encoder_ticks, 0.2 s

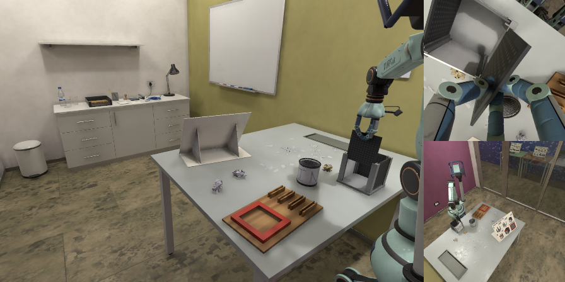R joints 43 -10 118 8 64 -135, 245 -215 257, 0 -1 -100, 2 100 -1, 0, tips 0 -8 146, 5 6 145, -4 5 146. Torso joints 155. Base. Camera -164 864 594, 77 -53 -36, -56 -83 1
2539,1933,3386,2140,2781,511,0,0,-8,146,5,6,145,-4,5,146,155,0,0,2048

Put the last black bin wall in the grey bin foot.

2536,1939,3398,2141,2762,510,43,0,24,122,-28,-16,111,29,-17,110,155,0,0,2048
